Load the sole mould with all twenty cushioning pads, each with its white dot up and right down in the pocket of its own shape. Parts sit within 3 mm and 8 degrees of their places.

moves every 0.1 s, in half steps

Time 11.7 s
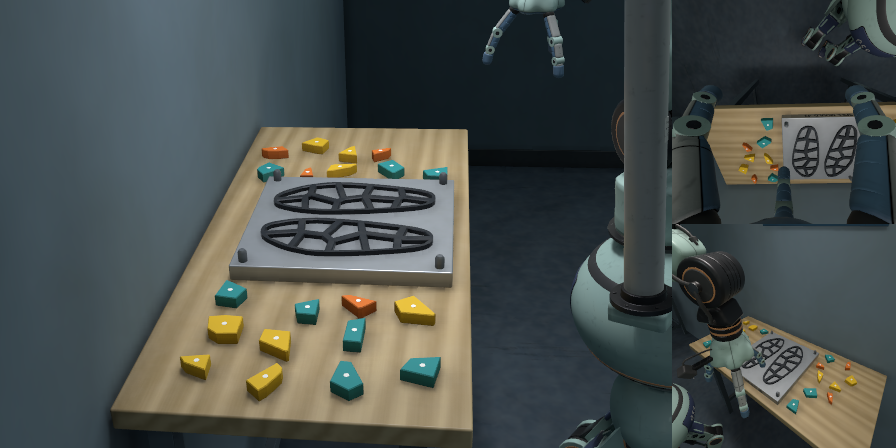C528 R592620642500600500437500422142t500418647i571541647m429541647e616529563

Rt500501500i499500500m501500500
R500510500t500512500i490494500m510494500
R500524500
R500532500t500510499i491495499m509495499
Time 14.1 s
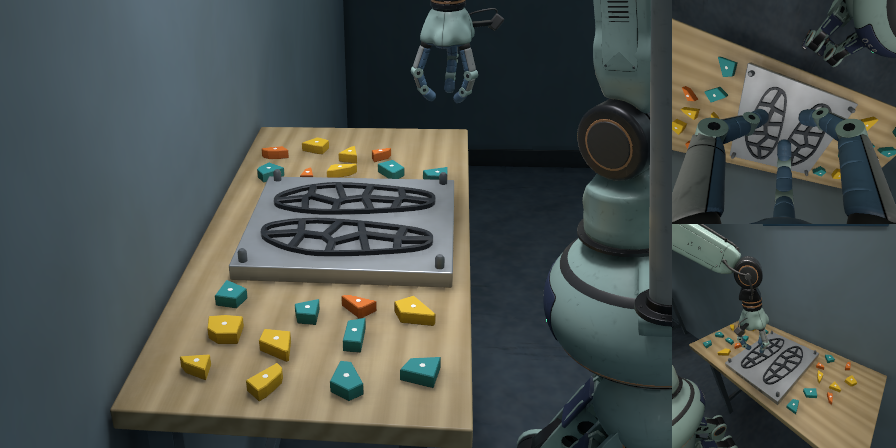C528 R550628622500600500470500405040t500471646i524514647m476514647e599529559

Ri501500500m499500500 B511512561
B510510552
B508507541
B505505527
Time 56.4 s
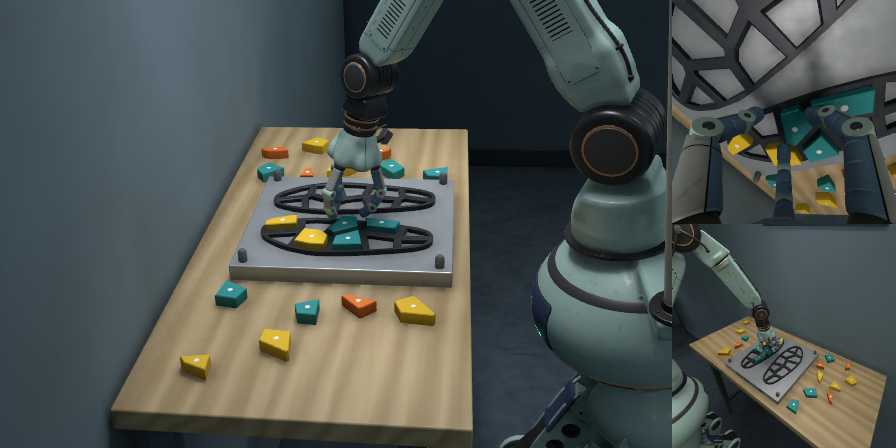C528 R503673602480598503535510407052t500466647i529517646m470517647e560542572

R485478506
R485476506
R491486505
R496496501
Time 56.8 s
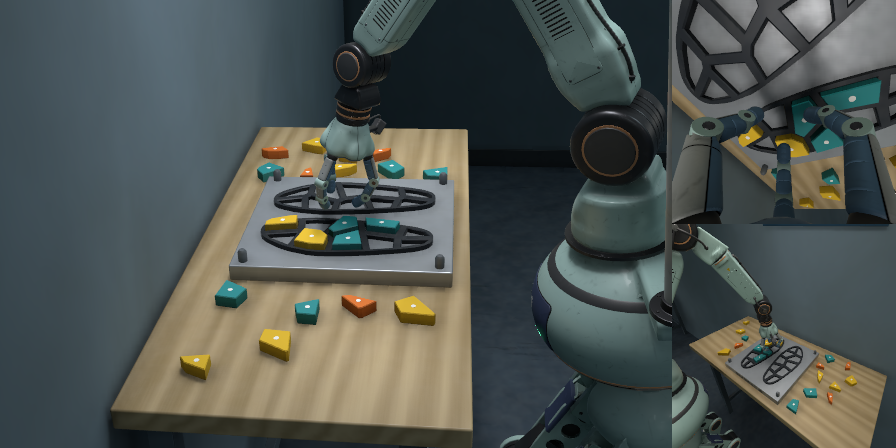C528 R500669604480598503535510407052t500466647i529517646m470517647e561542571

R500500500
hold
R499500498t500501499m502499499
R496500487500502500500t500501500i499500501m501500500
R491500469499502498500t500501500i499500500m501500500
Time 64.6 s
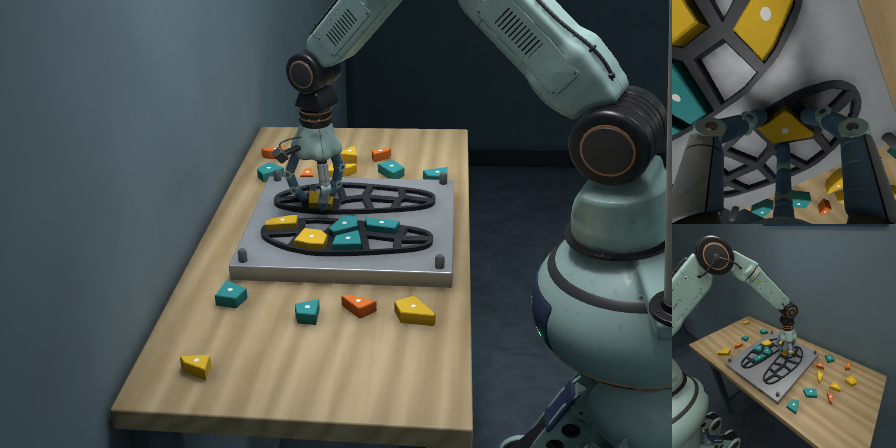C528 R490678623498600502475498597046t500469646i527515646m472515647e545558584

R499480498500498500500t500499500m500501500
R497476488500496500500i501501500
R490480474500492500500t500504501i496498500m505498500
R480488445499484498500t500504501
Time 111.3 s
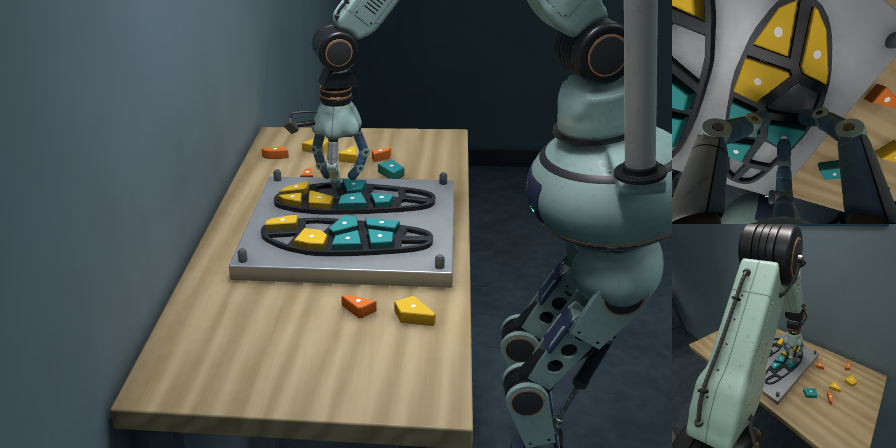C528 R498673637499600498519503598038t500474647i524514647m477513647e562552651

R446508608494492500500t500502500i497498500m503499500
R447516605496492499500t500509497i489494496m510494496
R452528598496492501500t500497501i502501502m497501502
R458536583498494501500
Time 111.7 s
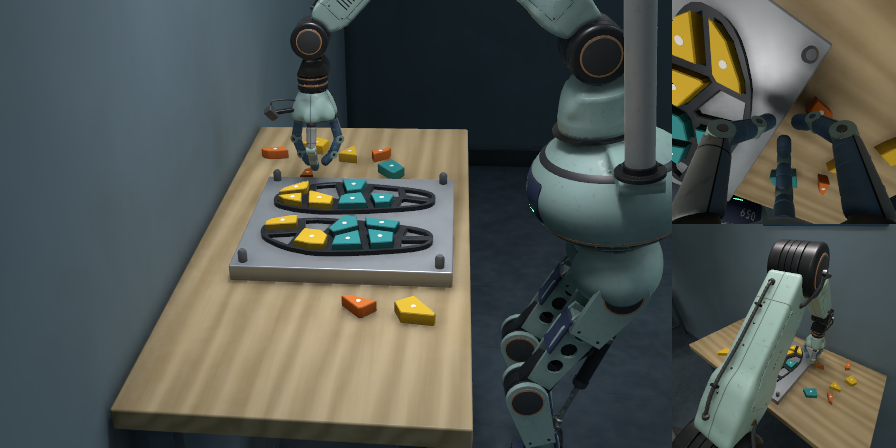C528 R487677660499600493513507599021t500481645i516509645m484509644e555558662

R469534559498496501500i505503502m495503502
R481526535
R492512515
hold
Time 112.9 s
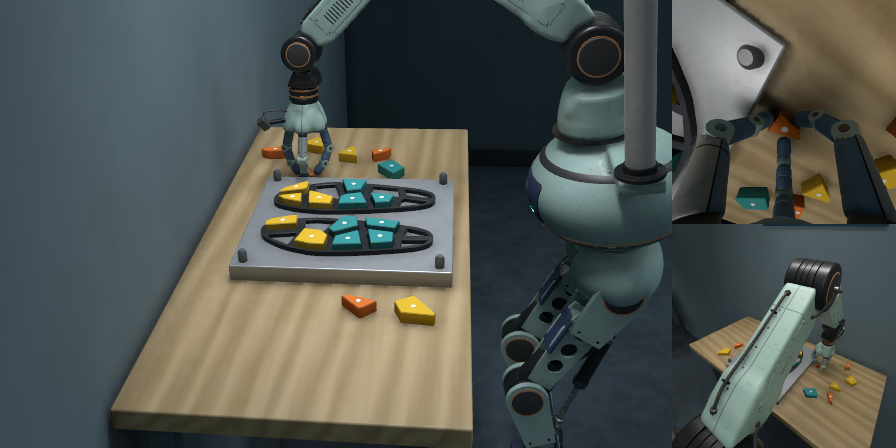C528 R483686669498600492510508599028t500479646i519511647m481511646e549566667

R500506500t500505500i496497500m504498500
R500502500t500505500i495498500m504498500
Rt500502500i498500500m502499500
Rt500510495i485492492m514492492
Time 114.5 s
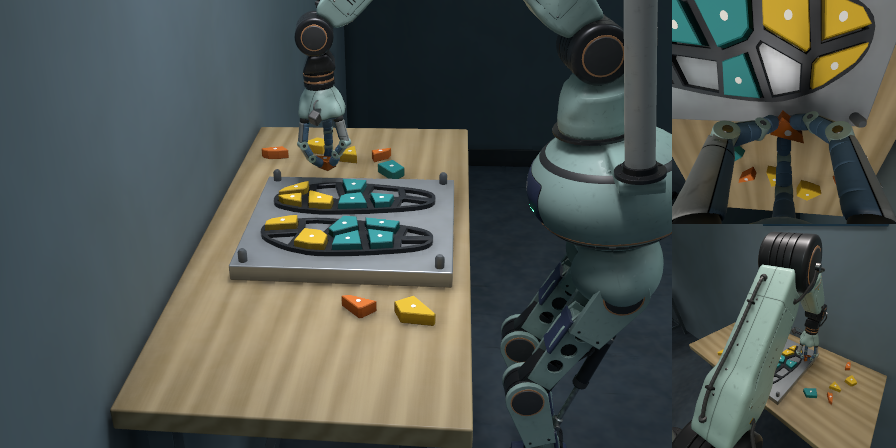C528 R495672650505600495416507553016t500485645i514508645m485509645e559554658

R531500449500418500500
R531500449500418500500
R532500451500418500500
R532500451500416500500
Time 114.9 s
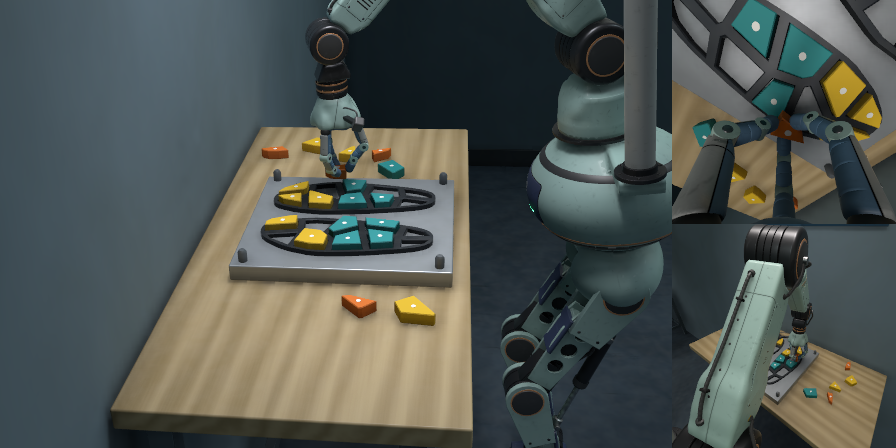C528 R501672640506600499400506502016t500485645i514508645m485509645e562552652

R532500451499418498500
R531500449499418498500
R532500451500418500500
R532500451500418500500
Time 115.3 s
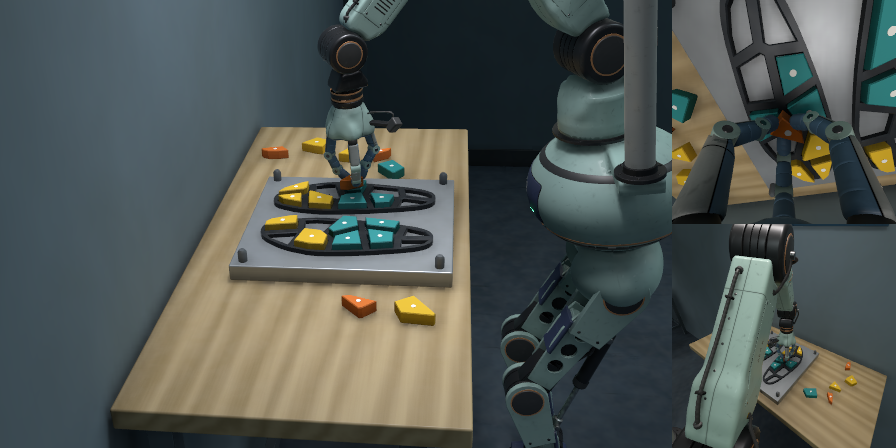C528 R508672628505600504422506438016t500485645i514508645m485509645e565550647

R533500451500418500500
R532500451500416500500
R532500451500418500500i466482471m535482471
R532500451500418500500
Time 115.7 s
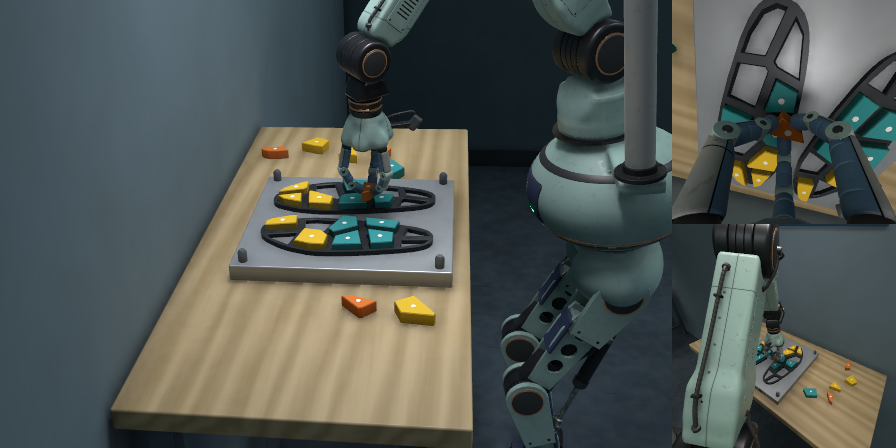C528 R515672618502600507473507404016t500485645i514508645m485509645e569548641

R533500451500418500500
R532500451500418500500
R532500451499418498500
R532500451499418498500
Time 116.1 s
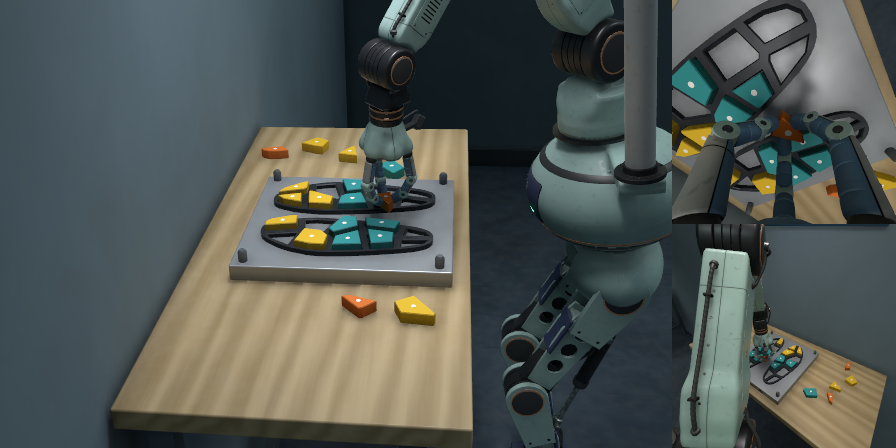C528 R521672608498600507527507404016t500485645i514508645m485509645e573546637

R532500451500418500500
R532500453500418500500
R532500453498418501500
R531502456498424501500
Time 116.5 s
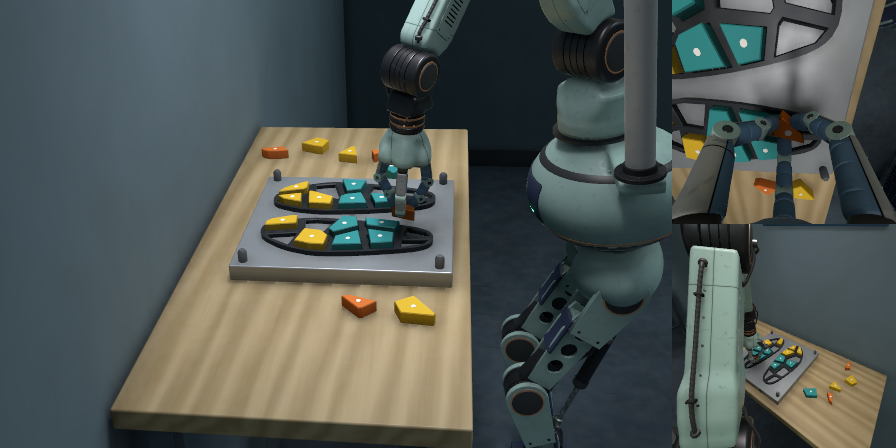C528 R528672596494600504582507443016t500485645i514508645m485509645e577545633

R524508462500438500500
R517514472500454500500
R508518485499472498500
R505516494499488498500
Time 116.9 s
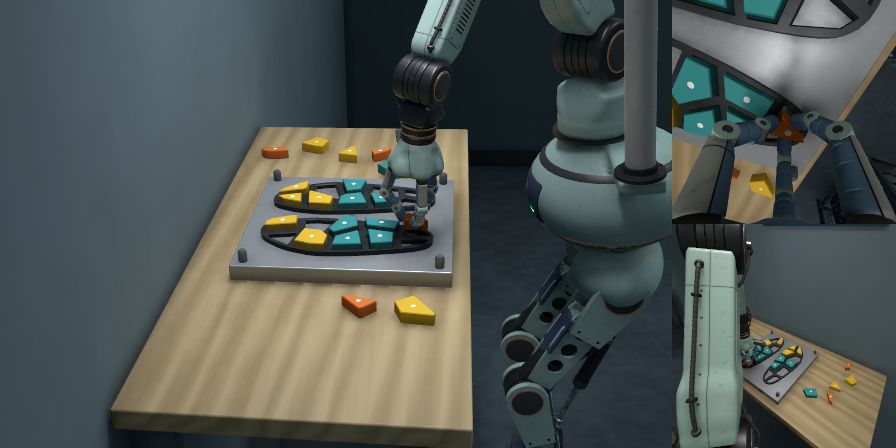C528 R531675591493600502595507470016t500485645i514508645m485509645e577546630

R501510498
hold
hold
hold
R499504502498500499500t500522487i467484475m532483475
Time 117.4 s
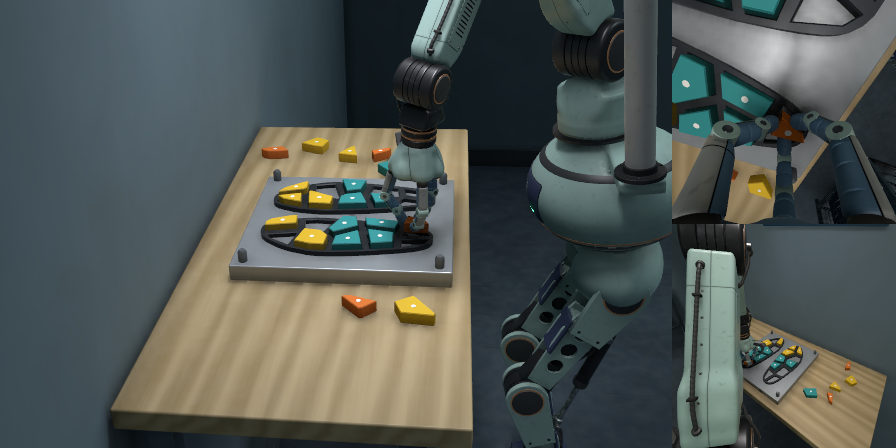C528 R531676591493600502595507470016t500485645i514508645m485509645e576547629

R499508504497500497500t500521488i469485477m531484477
R501510502t500519489i470485478m530485478
R500510500t500515492i477489485m523488485
R500508500t500505498i491496496m509496496
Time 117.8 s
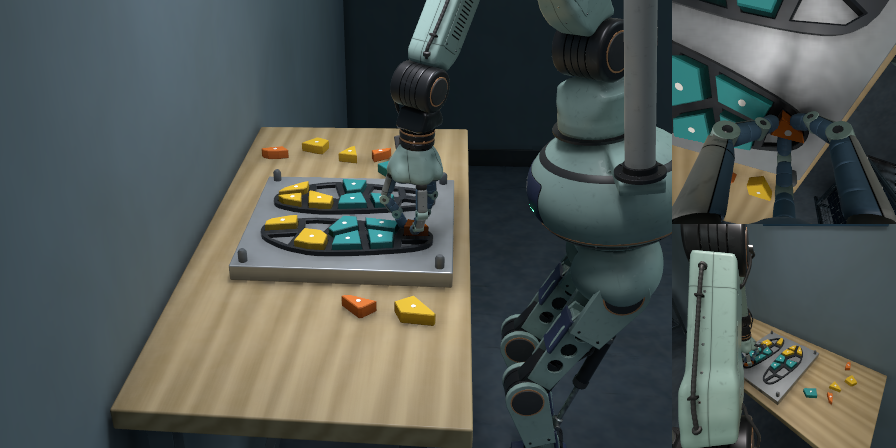C528 R531678591495600501595505470017t500485645i514508646m485509645e575548629

Rt500499500i501500500m499500500
R502502499t500497500i502501500m498501500
R502502499501500502500i502501500m498501500
hold
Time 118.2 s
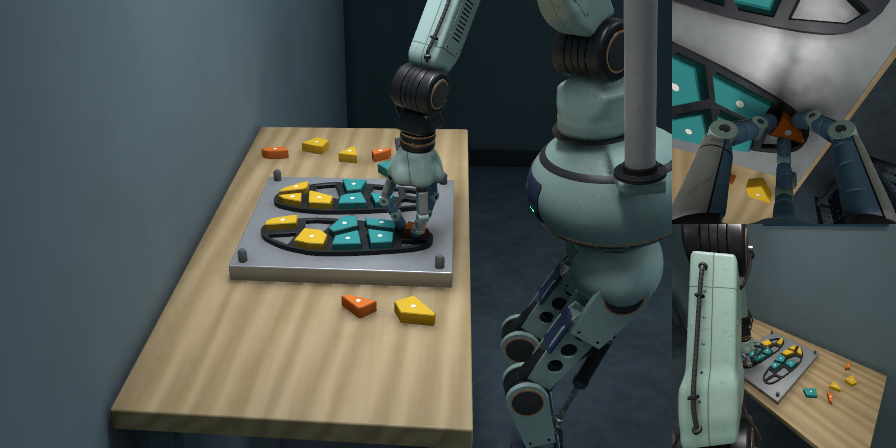C528 R532678591494600501595506470023t500482645i517509646m482510646e575548629

hold
Rt500499500i501501500
Rt500497501i502501500m499501500
R500498500t500496501i502502500m498501500
R500488500
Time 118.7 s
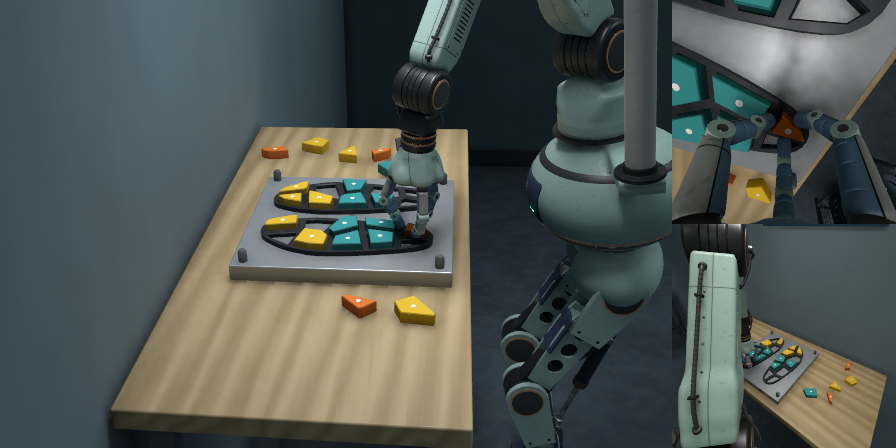C528 R532678591494600501595506470026t500480646i519510646m482511646e575548629

R499480498
R495478489500496500500t500498501
R488480474501492498500t500497501i503501501m498501501
R474488447501482498500
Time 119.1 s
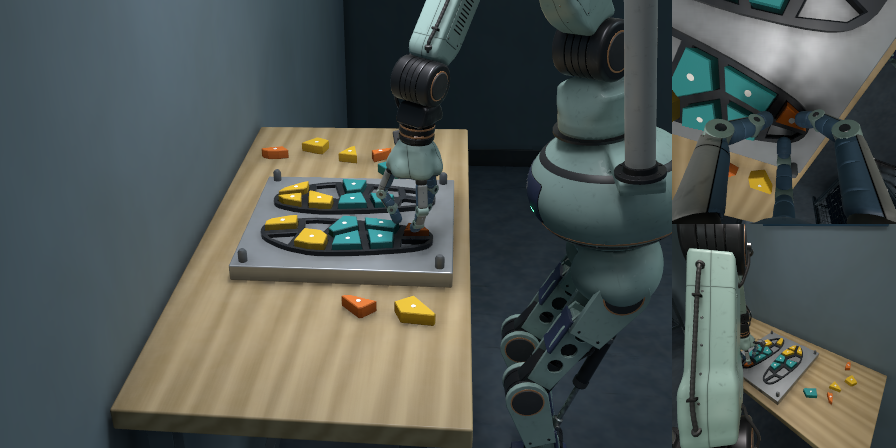C528 R530674589495600501596506473031t500477647i520512646m480512646e576547629

R463496423499474498500t500498500i502501500
R451500406499468496500m499501500
R446502395499464496500
R444508387499460496500
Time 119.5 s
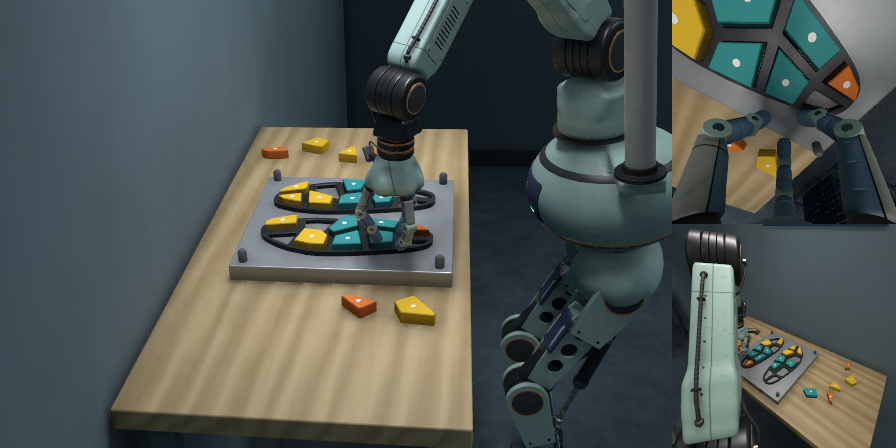C528 R520673569497600500600503495035t500475647i522513646m478513647e570557618

R447514391499462498500
R452526400499466498500
R456536415499470498500
R469534438499478498500
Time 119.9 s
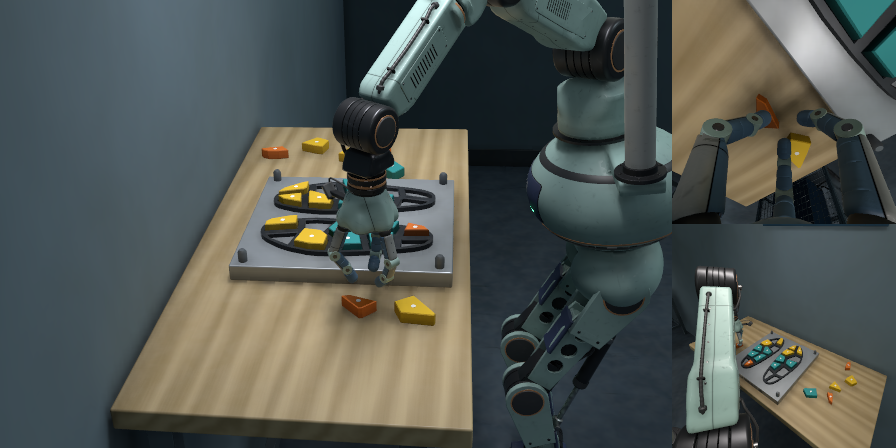C528 R511677550500600501598500519035t500475647i522513646m478513647e563576604

R481526464498488501500
R492514486
R497504497498498501500
hold
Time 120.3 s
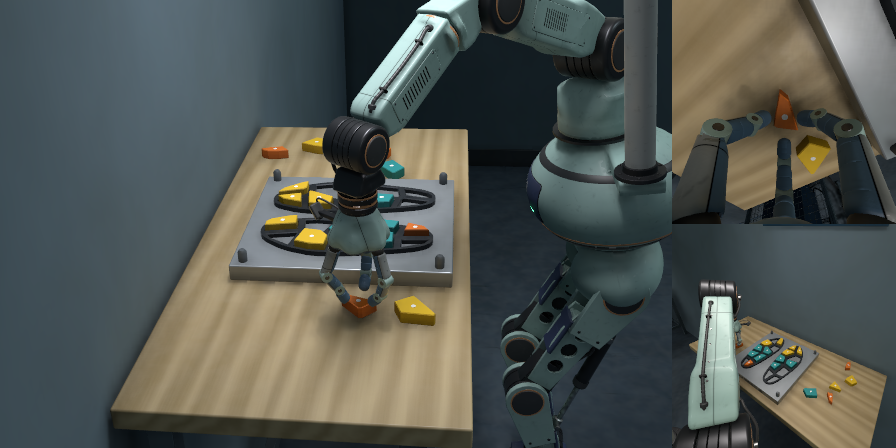C528 R507682543500600500596500527035t500475647i522513646m478513647e561583601

hold
R498508501
R499516502
R499518502
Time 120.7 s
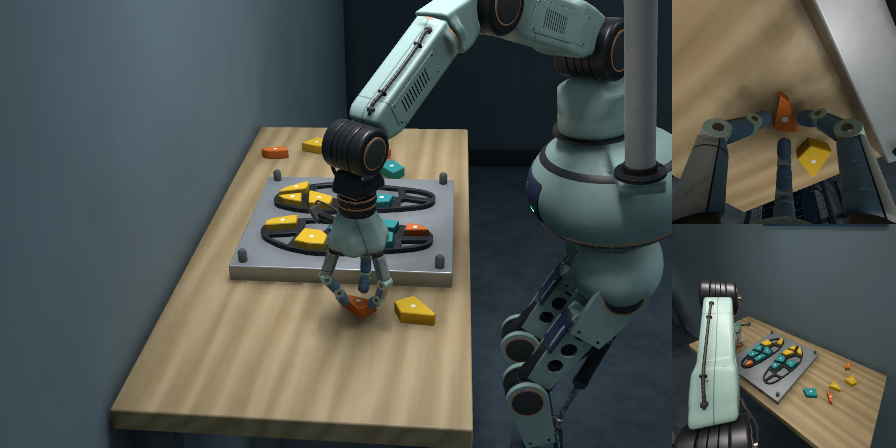C528 R507684543500600500596500527035t500475647i522513646m478513647e561584601

R500516500t500505500i496498500m504497500
R500512500
R500506500t500505500i496498500m504497500
Rt500504500i496498500m504498500
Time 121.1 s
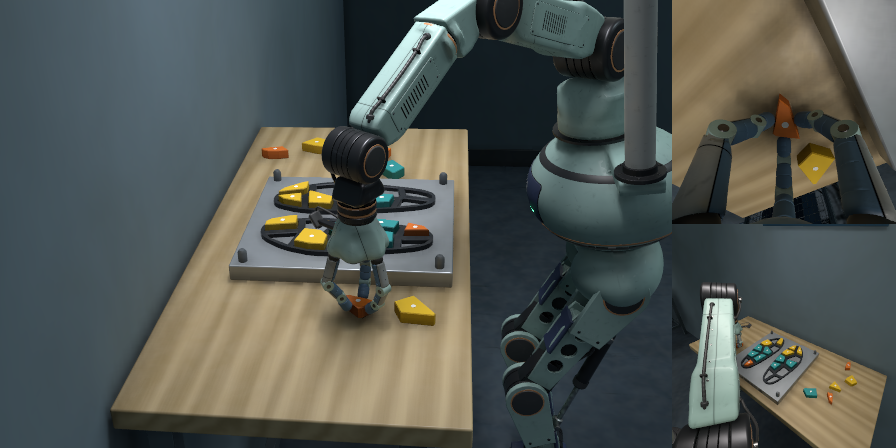C528 R507686544500600500596500527026t500480647i519511647m482510647e561585601

Rt500501500i499500500m501499500
Rt500510495i488493494m513492493
Rt500520490i476486485m525486484
R501500502501502502500t500524486i470483479m530483478
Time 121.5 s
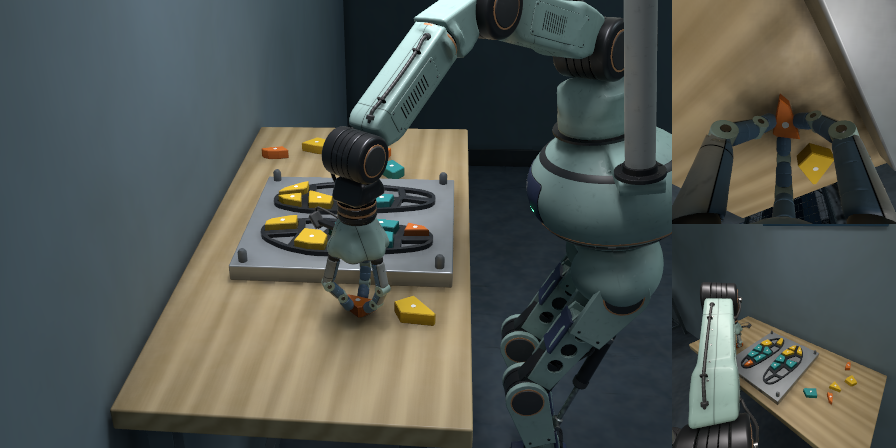C528 R507686544500600500596500527021t500482646i517510646m484509646e561585601

R503488510501510502500t500525485i469481476m531483476
R506472519500518500500t500525484i468481475m531483476
R511454538499536498500t500526484i467480474m532482475
R519446557499552498500t500527483i466479472m533482473
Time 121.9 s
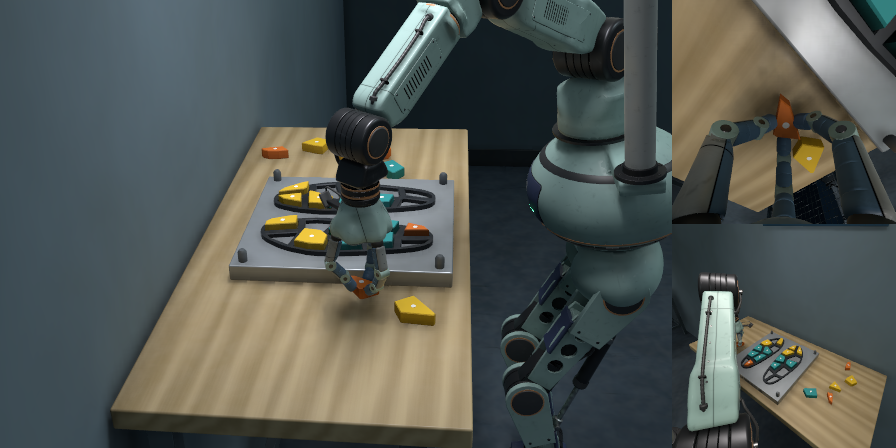C528 R508681548500600500599500512020t500483645i517510646m485509645e562578604

R523446572500566500500
R526454582500576500500
R525474584502578499500
R525492584501580498500
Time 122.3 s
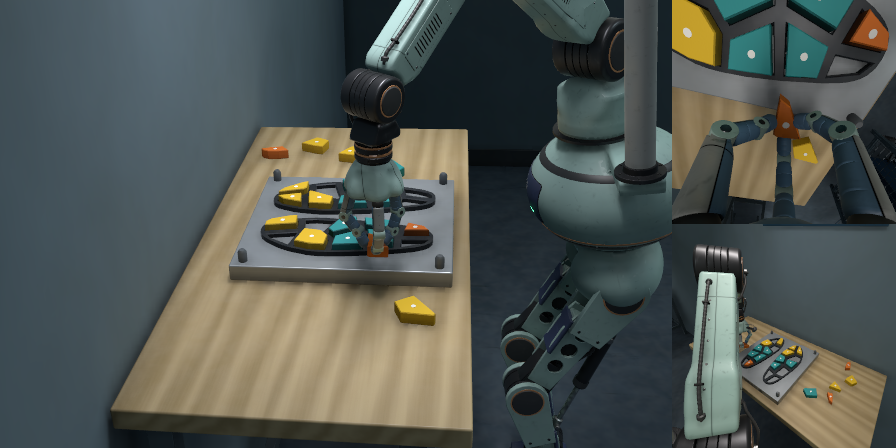C528 R515671567499600500588500453020t500483645i517510646m485509645e567561616

R525500586501580498500
R527498586501578498500
R527498586500578500500
R525500584500580500500
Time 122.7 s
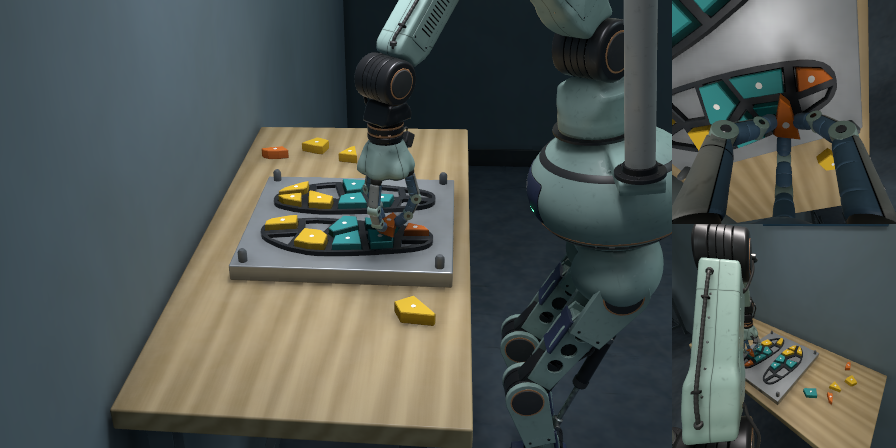C528 R521671585499600499547499412020t500483645i517510646m485509645e571552627

R525500584501580498500
R527500584501578498500
R527500586502580499500
R527500586502580499500
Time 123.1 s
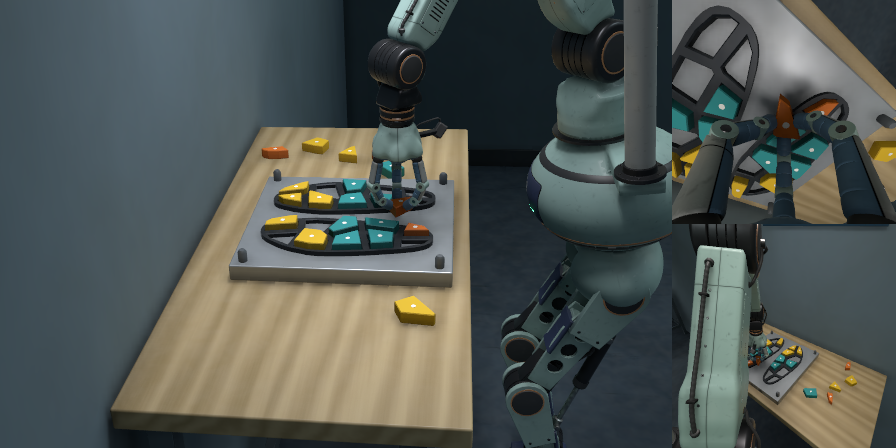C528 R527671604500600499488499401020t500483645i517510646m485509645e575545637

R526500582502578499500i466478471m533482474
R523502577500572500500
R519508563500558500500
R514514546502542499500
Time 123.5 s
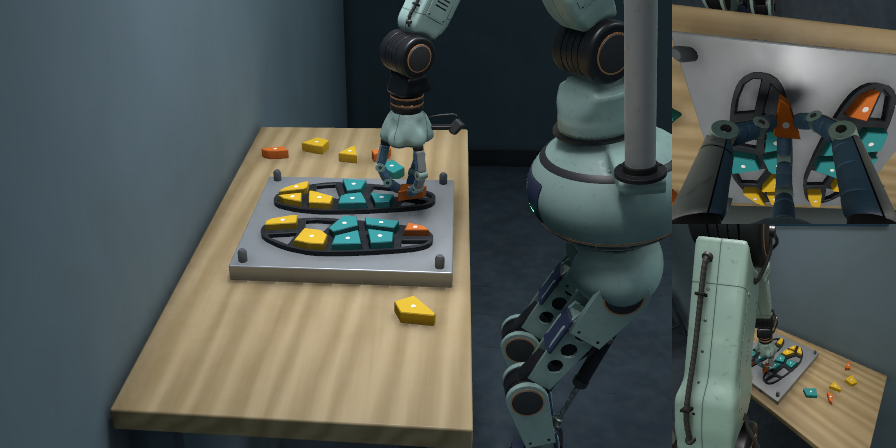C528 R531672618499600499446498416020t500483645i517510646m485509645e579541644

R508518527502526499500
R503516512500512500500
R501510502
hold
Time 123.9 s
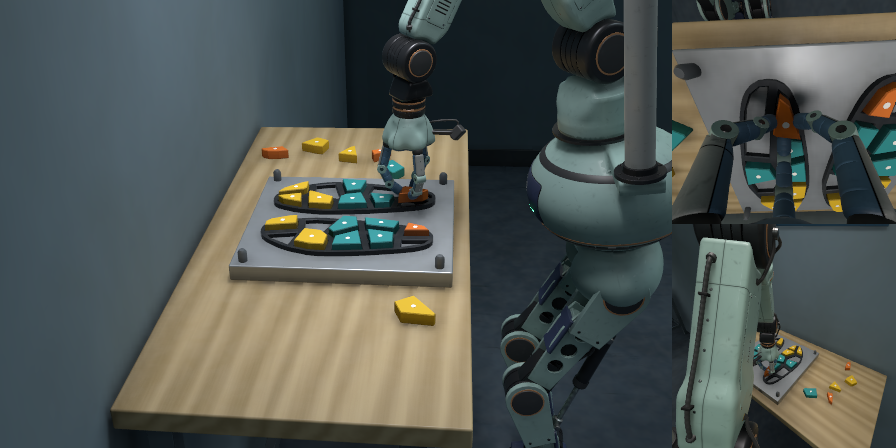C528 R532675622499600499436499423020t500483645i517510646m485509645e578541645

hold
hold
R501504502499500496500t500523486i469480475m530485478
R499510502496498495500t500517491i477485484m523489486
R498510501t500506497i491494496m508496496
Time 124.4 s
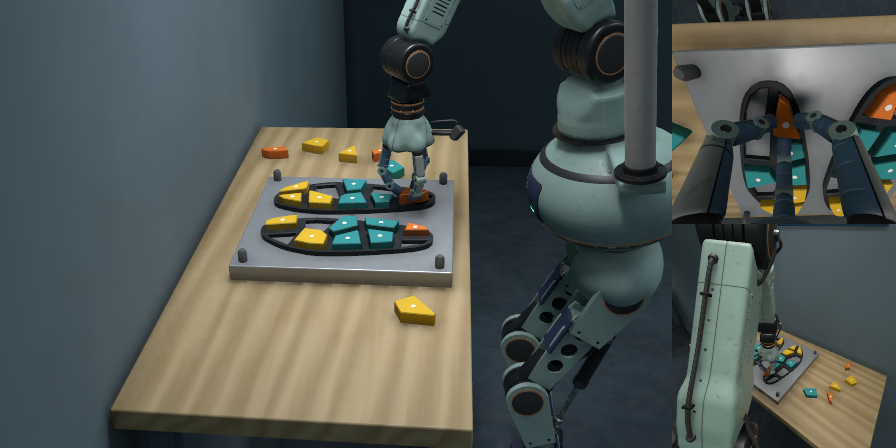C528 R532676622501600498436499423020t500483645i517510646m485509645e577542645

R500506500500500500500t500499500i500501500m499500500
R502504499t500497500i502502500m497501500
Rm498501500
hold
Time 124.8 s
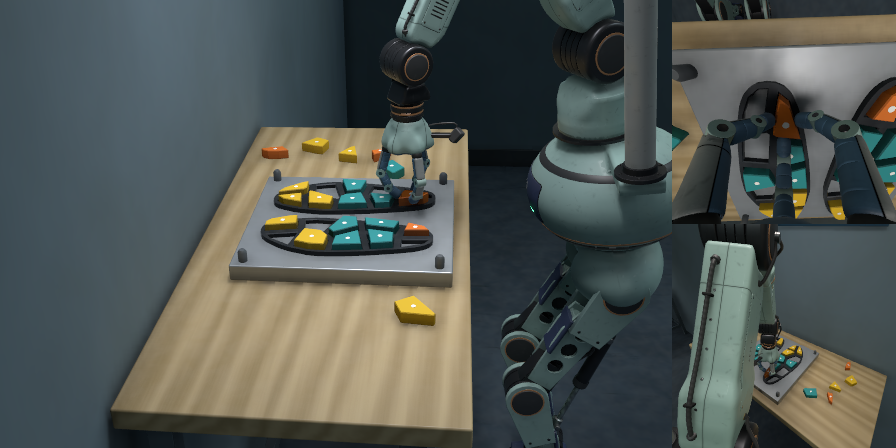C528 R532677622501600498436499423027t500480645i519512646m482510646e576543645

Ri501500500
hold
Rt500498500m499501500
R500498500t500497501m498501501
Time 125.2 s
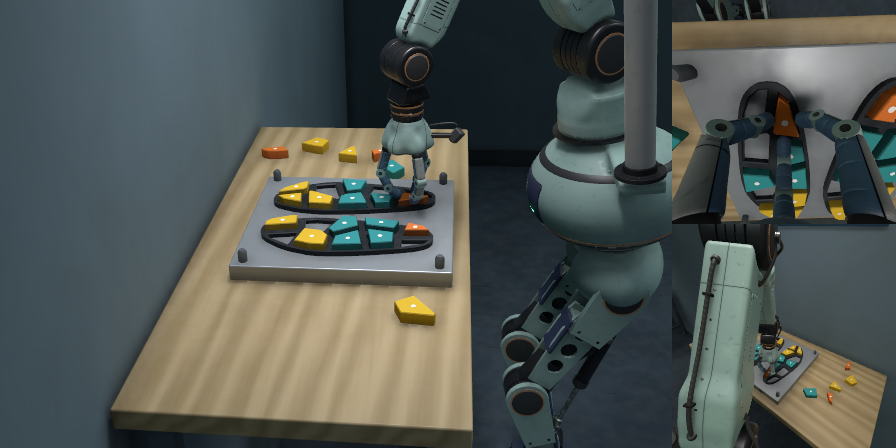C528 R532677622501600498436499423028t500479645i520512646m482511646e576543645

R500490500i501500501m498501501
R499484502t500498501m498501501
R497482511500498500500i501500500
R495484526500494500500t500501500i498499500m501499500
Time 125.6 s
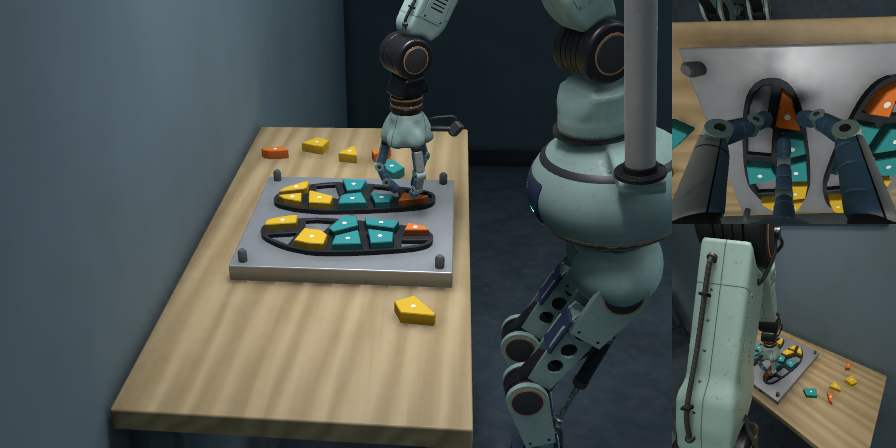C528 R532674623501600498437499422032t500476646i521512647m480512647e578541646

R491490555502490499500t500501500i499499500m501500500
R486496581502484501500
R482500603501480502500
R481502614500478500500
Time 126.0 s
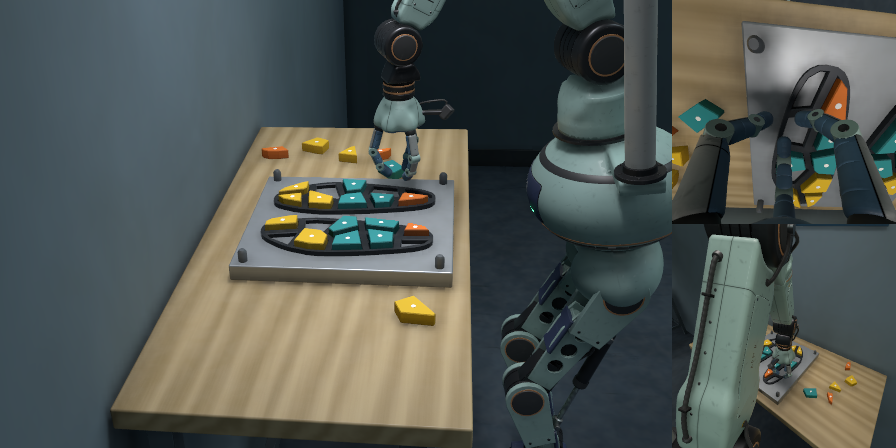C528 R529673642501600498448499415030t500477646i520511647m480512647e579540653

R479500621502478499500
R479500619502478501500
R479500619502476501500
R479502621502476501500
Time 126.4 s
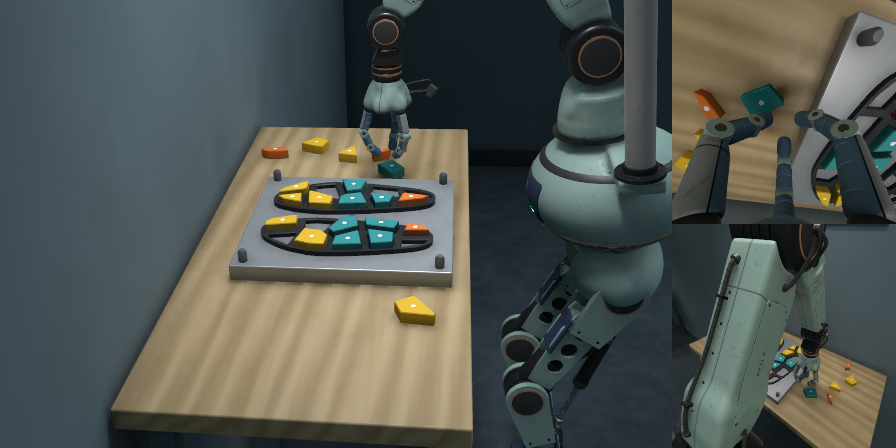C528 R525673665501600498461499408030t500477646i520511647m481512647e577541663

R479506619504478501500
R481514612504480501500
R485526590502482501500
R488534566502486501500
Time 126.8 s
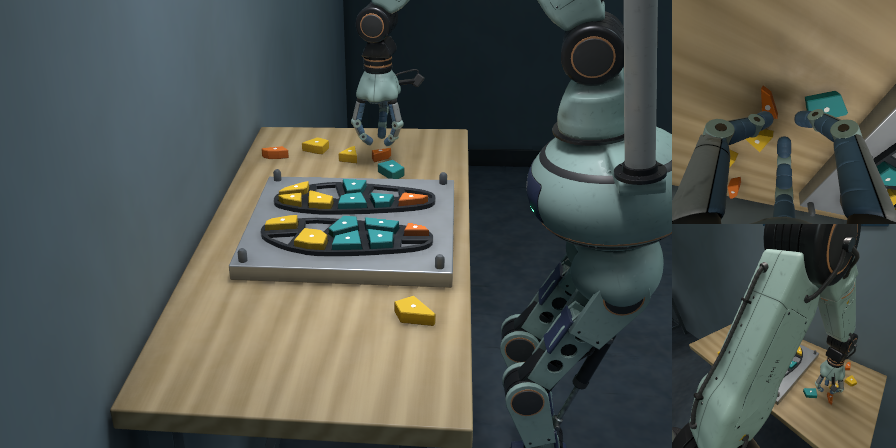C528 R521677690500600499477499403030t500477646i520511647m481512647e573544672

R492532538
R497526518
hold
R500504500
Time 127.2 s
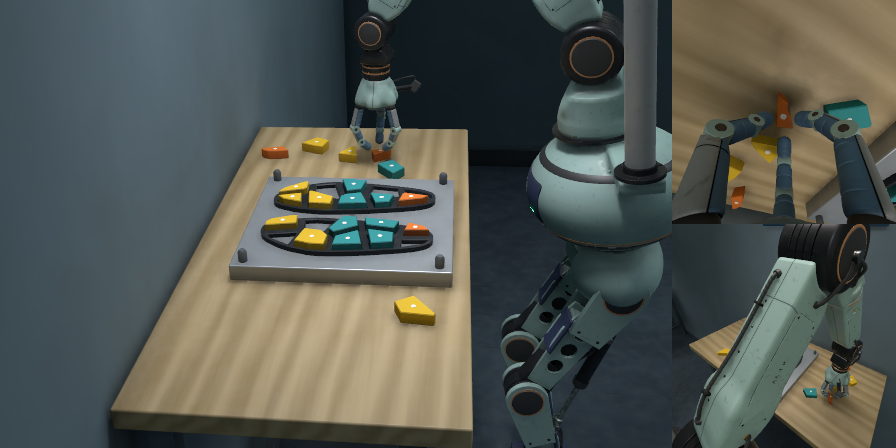C528 R521681694500600500478500402030t500477646i520511647m481512647e569548676

hold
hold
R498508501500498500500
R499516502
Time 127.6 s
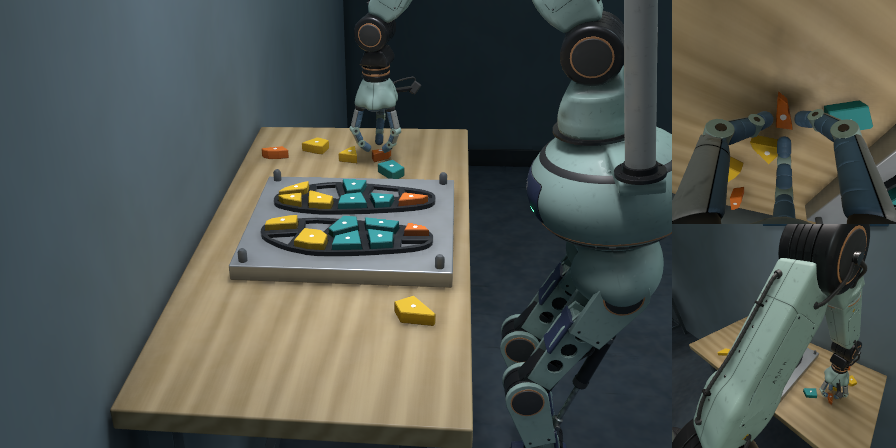C528 R521682693500600500479500402030t500477646i520511647m481512647e568548676

R499518502
R500518500t500505500i495498500m504497500
R500512500
R500506500t500505500i495497500m504497500
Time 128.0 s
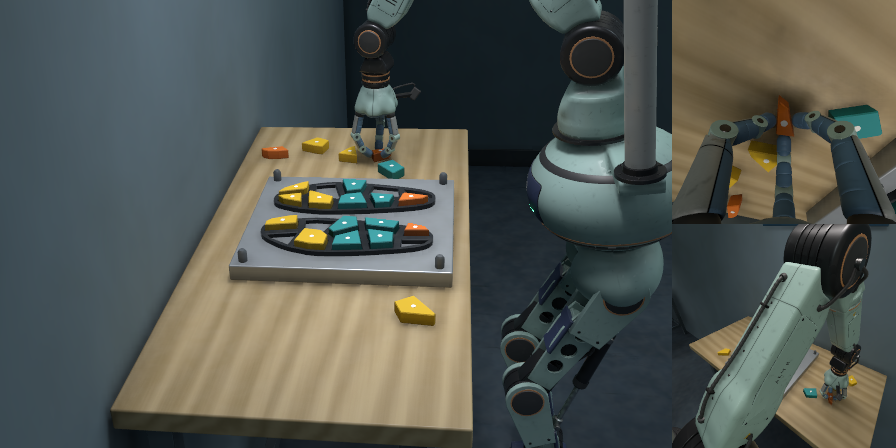C528 R521686694500600500479500402023t500481646i517510647m483510647e566550676

Rt500505500i496497500m504498500
Rt500508496i489493494m511494494
Rt500519489i476486483m524486483
Rt500525483i468481473m532482474
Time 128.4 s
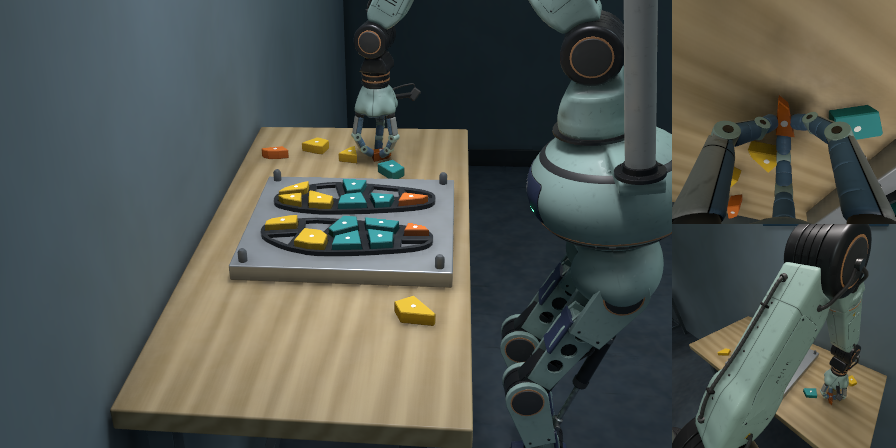C528 R521686694500600500479500402015t500485645i514508646m487507645e566550676

R499498498t500525484i468481473
R500486487500502500500t500526483i467480471m532482474
R504472470i466479470m532482473
R506456442500504500500
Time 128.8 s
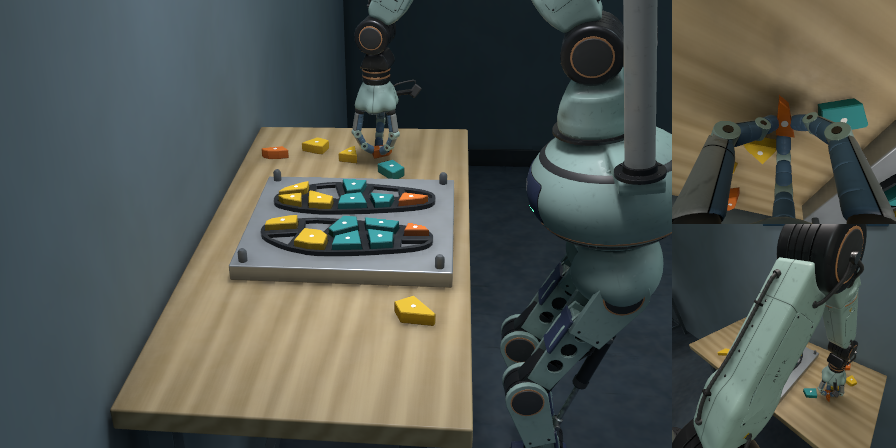C528 R521683691500600500478500402014t500485645i513509646m487507645e568548674

R510448414500508500500
R510448391500508500500
R512458378498510499500
R512474371498510499500
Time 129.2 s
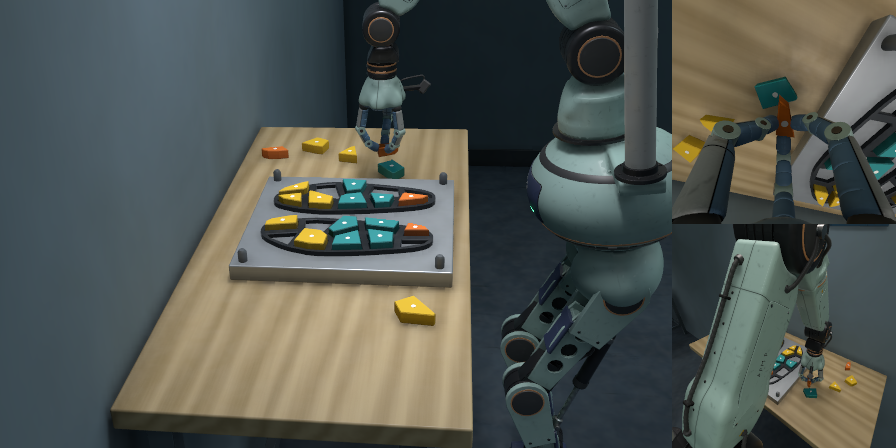C528 R523672669500600501472501404014t500485645i513509646m487507645e577541664

R512490371498510499500
R510500372498510499500
R512502371498510501500
R512502371498510501500
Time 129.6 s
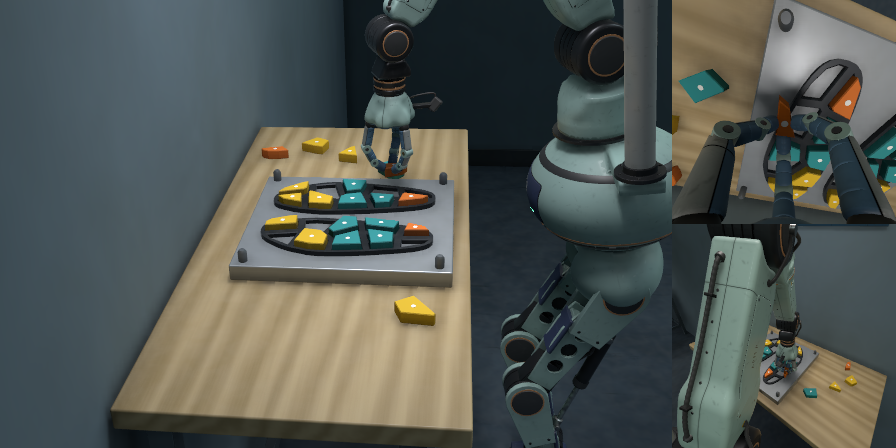C528 R525671637500600501464501407014t500485645i513509646m487507645e578540653

R510500372498510499500
R510500370498510499500m533483474
R512502369498510499500
R512502369498510499500
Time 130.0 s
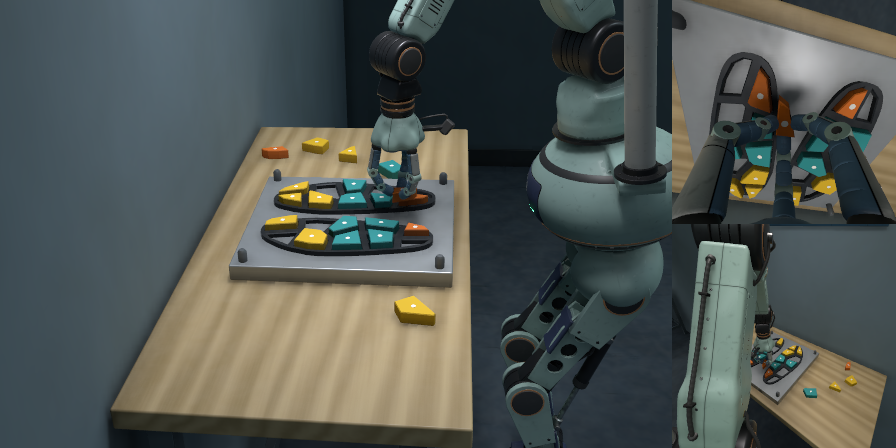C528 R527671609500600501457501410014t500485645i513509646m487507645e577543642

R511502374498510499500
R510500385498510501500
R508502400498508501500
R506510429i467478469
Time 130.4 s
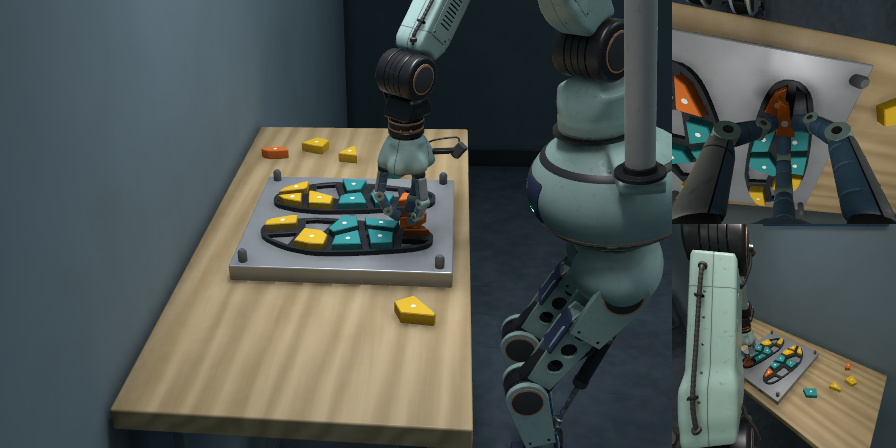C528 R529671588500600501452501412014t500485645i513509646m487507645e575547630

R504518455498502499500
R501518481
R498516494
R500510500
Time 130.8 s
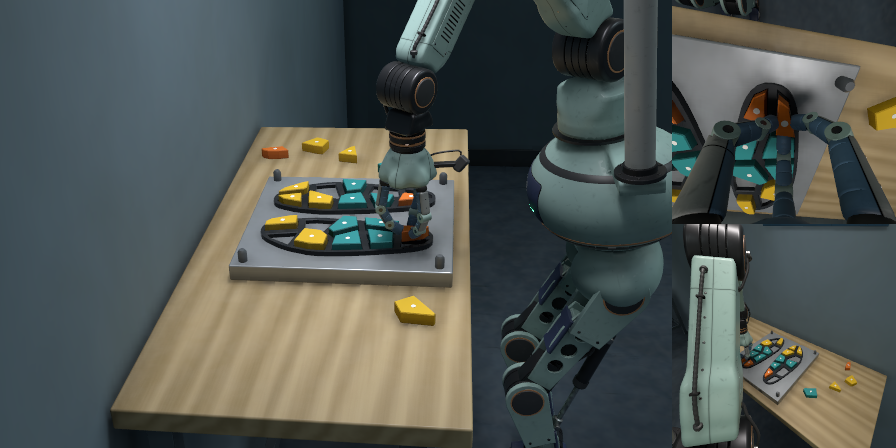C528 R529675582501600500451500413014t500485645i514508646m487507645e573551625

hold
hold
hold
R499506502498502499500t500524485i469480473m530486478
R499510502497502497500t500518490i476484482m523489485
